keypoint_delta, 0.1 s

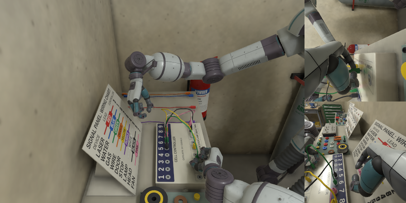R -41 585 755, 41 88 -23, -49 0 -87, 8, tips 24 38 133, 26 79 136, 9 54 93. L 162 698 601, -51 56 65, -70 18 -69, 0, tips 22 -43 133, 27 -72 136, 9 -56 79. Base. Camera 761, -2 56 83, 100 3 0

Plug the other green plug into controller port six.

R499500500t500500500i500500500m500500500 L499508501t505482491i504519489m500500500 B500500500
